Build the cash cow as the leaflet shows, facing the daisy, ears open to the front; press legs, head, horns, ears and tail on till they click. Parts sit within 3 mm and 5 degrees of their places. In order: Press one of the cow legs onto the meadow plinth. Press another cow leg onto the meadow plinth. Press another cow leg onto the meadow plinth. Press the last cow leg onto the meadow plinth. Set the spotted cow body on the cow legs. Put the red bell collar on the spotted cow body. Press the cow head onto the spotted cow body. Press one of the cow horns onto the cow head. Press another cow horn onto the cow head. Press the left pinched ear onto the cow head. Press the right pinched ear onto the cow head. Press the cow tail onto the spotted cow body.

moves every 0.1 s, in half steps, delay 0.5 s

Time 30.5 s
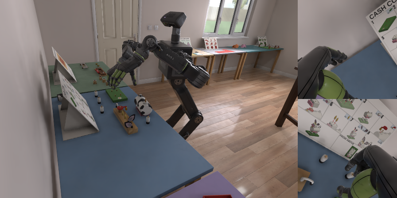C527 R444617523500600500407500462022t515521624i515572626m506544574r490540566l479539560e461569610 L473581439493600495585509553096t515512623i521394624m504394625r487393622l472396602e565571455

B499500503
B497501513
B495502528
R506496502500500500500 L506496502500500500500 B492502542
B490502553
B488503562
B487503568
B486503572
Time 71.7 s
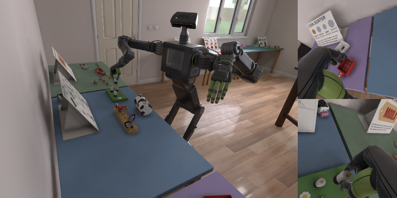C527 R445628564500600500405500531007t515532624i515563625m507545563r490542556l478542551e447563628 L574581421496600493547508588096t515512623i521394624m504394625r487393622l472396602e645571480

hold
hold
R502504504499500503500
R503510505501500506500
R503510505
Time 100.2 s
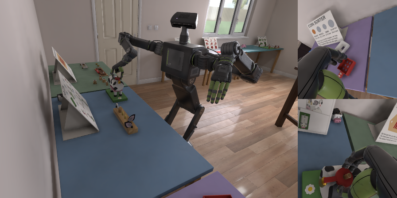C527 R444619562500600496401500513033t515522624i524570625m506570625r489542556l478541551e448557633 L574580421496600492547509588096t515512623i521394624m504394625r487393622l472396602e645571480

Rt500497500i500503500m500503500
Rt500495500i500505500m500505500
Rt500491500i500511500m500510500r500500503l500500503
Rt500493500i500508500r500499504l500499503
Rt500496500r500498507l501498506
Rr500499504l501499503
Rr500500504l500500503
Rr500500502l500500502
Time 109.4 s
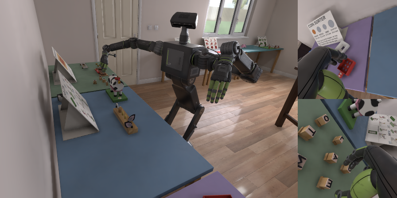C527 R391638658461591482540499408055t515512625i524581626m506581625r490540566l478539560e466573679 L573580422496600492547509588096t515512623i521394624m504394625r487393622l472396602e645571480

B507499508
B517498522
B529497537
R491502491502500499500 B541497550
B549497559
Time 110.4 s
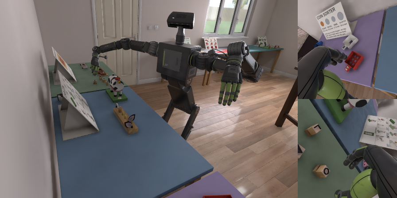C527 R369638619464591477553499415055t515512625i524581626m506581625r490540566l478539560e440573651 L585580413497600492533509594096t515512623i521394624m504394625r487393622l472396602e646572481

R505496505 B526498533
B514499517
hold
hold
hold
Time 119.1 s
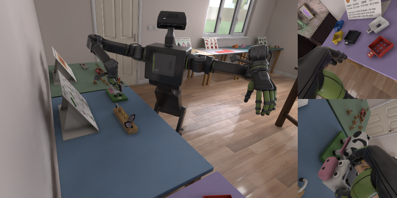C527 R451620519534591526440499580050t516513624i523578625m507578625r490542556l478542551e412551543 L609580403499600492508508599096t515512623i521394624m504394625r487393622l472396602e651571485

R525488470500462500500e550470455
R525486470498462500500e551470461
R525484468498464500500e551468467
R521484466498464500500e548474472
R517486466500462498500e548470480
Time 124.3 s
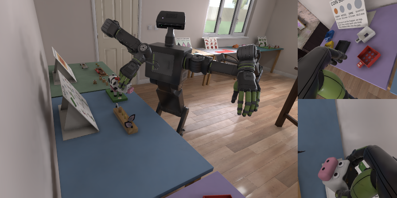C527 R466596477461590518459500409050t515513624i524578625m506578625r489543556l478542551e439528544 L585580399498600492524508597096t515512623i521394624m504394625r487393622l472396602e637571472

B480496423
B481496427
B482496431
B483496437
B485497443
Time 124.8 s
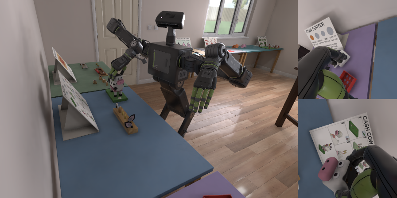C527 R450596511467590528435500424050t515513624i524578625m506578625r489543556l478542551e443528583 L542580403496600493550508586096t515512623i521394624m504394625r487393622l472396602e612571458

B487497452
R501498501 B490497461
B492498471
B495499482
hold
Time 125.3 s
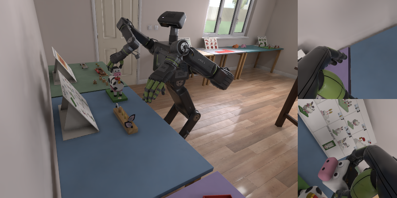C527 R443596548477590536416500445050t515513624i524578625m506578625r489543556l478542551e455528616 L501580419494600494573508568096t515512623i521394624m504394625r487393622l472396602e587571452

hold
hold
Rt504539489
hold
hold
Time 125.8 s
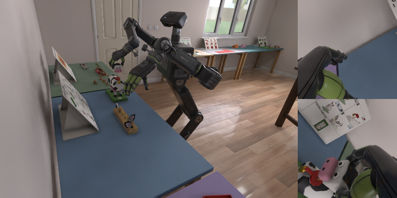C527 R444596561480590538411500453050t515513624i524578625m506578625r489543556l478542551e462529627 L488580426493600495579508561096t515512623i521394624m504394625r487393622l472396602e577571451

hold
hold
hold
R503524500
R504548498
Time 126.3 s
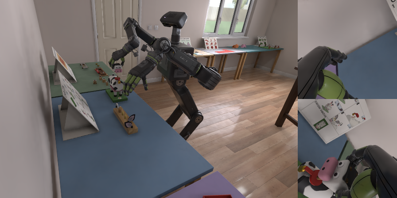C527 R444596561480590538412500453050t515513624i524578625m506578625r489543556l478542551e462528627 L489580426493600495579508561096t515512623i521394624m504394625r487393622l472396602e578571451

R504536498
R502508501497500500500
hold
hold
R503498502
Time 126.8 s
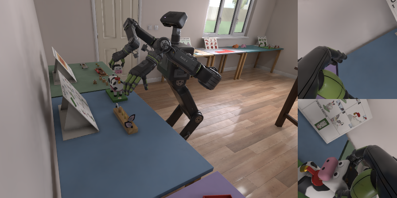C527 R444602560480590538412500453050t515513624i524578625m506578625r489543556l478542551e461531625 L489580426493600495579509561096t515512623i521394624m504394625r487393622l472396602e578571451

hold
R502504504
R502512507
R502514507498498499500
R501510506
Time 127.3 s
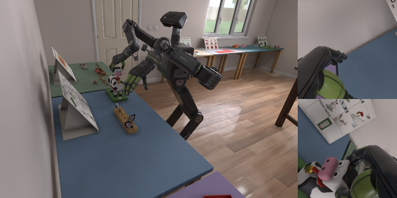C527 R444603560480591537412500453050t515513624i524578625m506578625r489543556l478542551e460532625 L489580426493600495579509561096t515512623i521394624m504394625r487393622l472396602e578571451

R502508504500500500500
R503508502
R502506501
hold
hold
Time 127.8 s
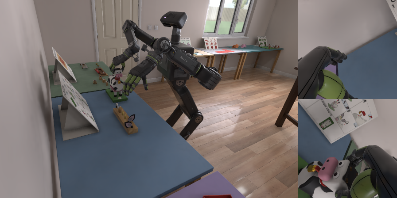C527 R444606560480591536412500453050t515513624i524578625m506578625r489543556l478542551e459533625 L489580426493600495579508561096t515512623i521394624m504394625r487393622l472396602e578571451

hold
R500502503
R499508502498500499500
R500510503
R500510503
R500510503
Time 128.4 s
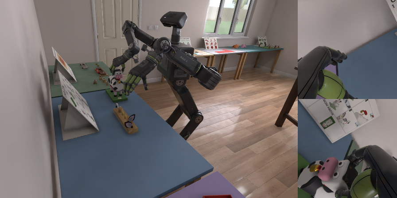C527 R444608560480591537412500453050t515513624i524578625m506578625r489543556l478542551e459534624 L489580426493600495579508561096t515512623i521394624m504394625r487393622l472396602e578571451

R500512503
R502516504
R501520506
Rt507539490
hold
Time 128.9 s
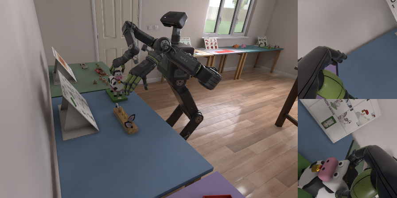C527 R444610560481591536412500453050t514513624i524577625m506578625r489543556l478542551e458535624 L489580426493600495579509561096t515512623i521394624m504394625r487393622l472396602e577571451

hold
Rt503521497i499491499m500490498
R501506506t499500500i500499500m500499500
Rt500498500i500502500m500502500
Rt500497500i500504500m500504500
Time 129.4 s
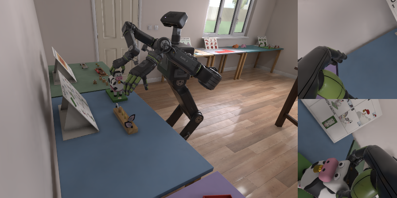C527 R444611560480591536412500453050t513512624i524577625m506577625r489543556l478542551e458536624 L489580426493600495579509561096t515512623i521394624m504394625r487393622l472396602e577571451

Rt501491499i500511500m500510500r500499502l500499501
Rt502487499i500515500m500515500r500499504l501498505
Rt502491500i500510500m500510500l500499504
Rt501498500r500499506l501498504
Rl501499504
Rt500503500r500499504l501500504
hold
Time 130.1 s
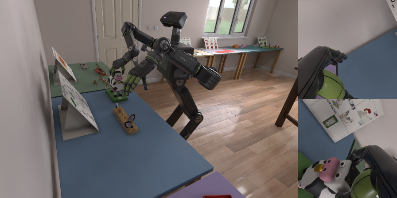C527 R444612561481591536412500453071t514502624i524588625m506588625r490542558l478540552e458536624 L489580426493600495579508561096t515512623i521394624m504394625r487393622l472396602e577571451

Rr500500502 Li501500500r500508501l500501501
Rl500500501 Li502500500m501500500r500538496l502520507
Li502500500m502500500r502563471l505552498
Lr502553450l507562471
Lr502526452l505541452
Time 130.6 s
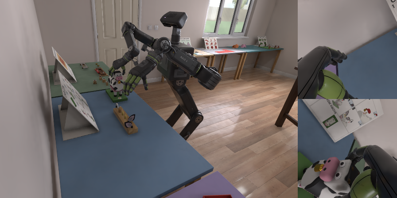C527 R444612561481591536412500453076t515501624i524592625m506592625r490540565l479539559e458536624 L489580426493600495579508561096t515512623i521394624m504394625r487393622l472396602e577571451

Lr501504473l502514462
Ll500500483
Ll500499496
R502490501 Lr500500499l500499498
R502478501
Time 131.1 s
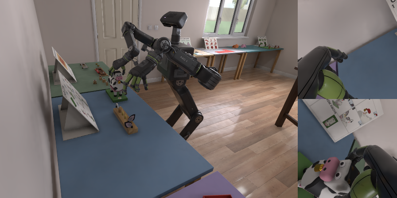C527 R444612561481591536412500453076t515501624i524592625m506592625r490541566l478539560e458536624 L489580426493600495579508561096t515512623i523394624m506394625r489459583l478458589e578571451

R500464503 Ll501500499
R500456503
R497442510497504500500
R492422527494514498500
R488412539491520498500
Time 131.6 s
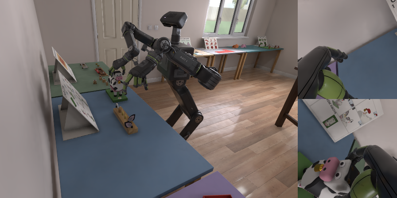C527 R444610560481591536412500453076t515501624i524592625m506592625r490541566l478539560e458535624 L489580426493600495579508561096t515512623i523394624m506394625r490460567l478461560e578571451

R487412546491522498500
R484422556491524498500
R479438573491524498500e520482566
R476460587493522499500e518494577
R471478596492522501500e514508584
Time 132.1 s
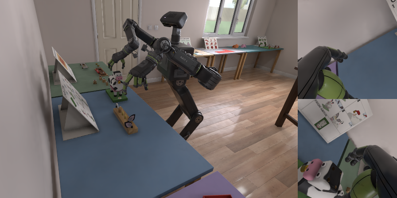C527 R443595564484592535409499459076t515501624i524592625m506592625r490541566l478539560e462528633 L489581426493600495579508561096t515512623i523394624m506394625r490460566l479461560e578571451

R470490598492522501500e514518584
R469494600492522501500e516524583
R470496598492522501500e520528579
R469498595492522501500e522530573
R469500595492522501500
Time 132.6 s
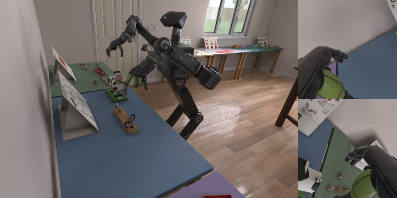C527 R438579582492595529402498480076t515501624i524592625m506592625r490541566l478539560e467526653 L489581426493600495579508561096t515512623i523394624m506394625r490460566l479461560e577571451

R470500598490524503500
R469500600492524504500
R469500600492522504500
R471498596492522504500
R471498599492522504500e533534546
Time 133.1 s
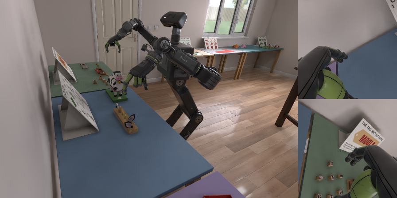C527 R429578608496598522400496501076t515501624i524592625m506592625r490541566l478539560e473534676 L489580426493600495579508561096t515512623i523394624m506394625r490460566l479461560e577572451

R471496599494522505500
R473496598494522505500
R473498598494522505500
R471500596492524507500
R472506595492524507500
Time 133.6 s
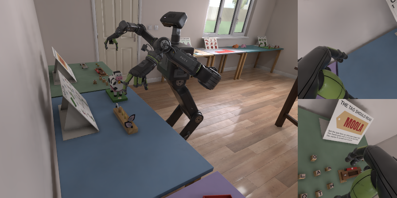C527 R420578635497599513403494523076t515501624i524592625m506592625r490541566l478539560e481546692 L489580426493600495579509561096t515512623i523394624m506394625r490460566l479461560e577572451

R475512592494522505500
R482510569496516505500
R494504531499508504500
R501500506
hold
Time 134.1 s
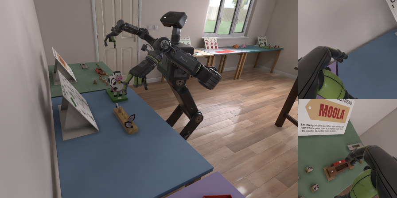C527 R412579661495600507411492544076t515501624i524592625m506592625r490541566l478539560e489556700 L489580426493600495579508561096t515512623i523394624m506394625r490460566l479461560e577571451

hold
hold
hold
R501498498
hold
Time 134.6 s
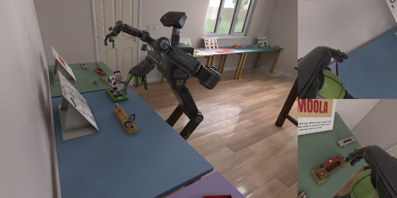C527 R408581673493600505416491553076t515501624i524592625m506592625r490541566l478539560e491560702 L489580427493600495579509561096t515512623i523394624m506394625r490460566l479461560e577571451

hold
hold
L490526533500502500500t500489501i501515501m500512500
L477552566501504498500
L473560578502504497500t500486501i500513500m500512500
L471560576502504497500t500488500i500511500m500512500
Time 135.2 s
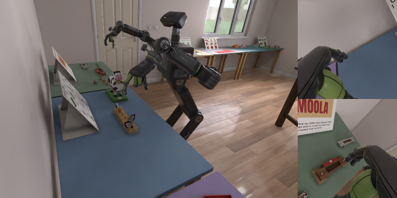C527 R408581672493600505416491553076t515501624i524592625m506592625r490541566l478539560e490559702 L489580426493600495579509561096t515512623i523394624m506394625r490460566l479461560e577571451

R503498500 L474562576501504498500t500488500i500512500m500512500
L475562574501504498500t500488500i500512500m500512500
L474562573502504497500t500489500i500512500m500512500
L472562572504504498500t500490500i500511500m500512500
L471562574503504500500t500491500i500505500m500511500
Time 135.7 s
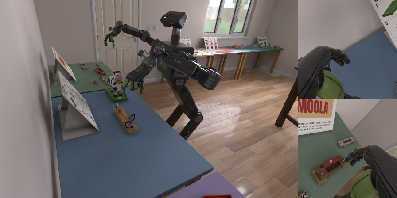C527 R408581672493600505416491553076t515501624i524592625m506592625r490541566l478539560e490559702 L482595444495600496581506559067t515495625i524415626m506412625r490460566l479461560e577573451

L473560575501504498500t500492500i500503500m500505500
L474562576502504497500t500497500m500503500
L474564576502504497500t500501500e442538506
L474562573501504498500t500495499i499504499m500504499r500500499l500500499
L475560569501504498500t500499500i500501500m500501500l500499500
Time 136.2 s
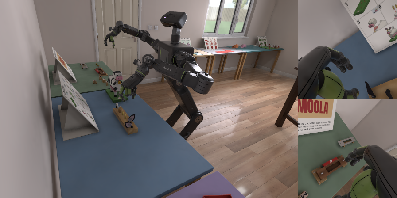C527 R408581672492600505416491553076t515501624i524592625m506592625r490541566l478539560e490559702 L475611462497600498583504556036t515480625i524430626m506429625r490460566l479461560e567580450

L480560558501504498500t500493499i500503499m500503499l500500499
L485554542t500501500i500499500m501498500l500500501
L493534522500502500500t500501500r500500501
hold
L503498500
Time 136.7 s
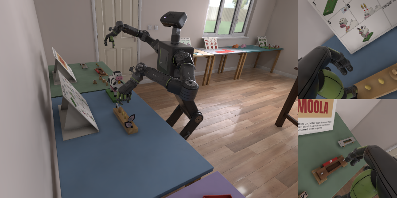C527 R408581672492600505416491553076t515501624i524592625m506592625r490541566l478539560e490559702 L467629483500600500585501553026t515474624i523433625m506433625r490460566l479461559e551592452

Ll500500499
hold
hold
L502498497
L502500494
hold
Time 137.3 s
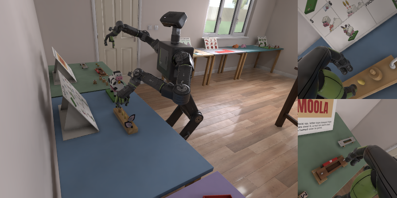C527 R408581672492600505416491553076t515501624i524592625m506592625r490541566l478539560e490559702 L465637489500600500586500552028t515475624i523432625m507431625r490460566l478461560e547597455

hold
L503498500
hold
L502508501
L502530501
L502546501501500498500
L500548500
L501542498
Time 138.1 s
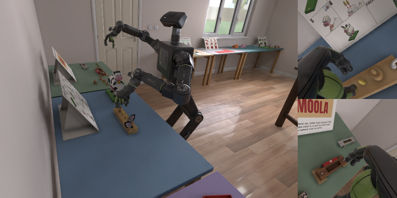C527 R408581672493600505416491553076t515501624i524592625m506592625r490541566l478539560e490559702 L465637488500600500586500552028t515475624i523432625m507431625r490460566l478461559e547597454

L503532500
L503520500
hold
hold
hold
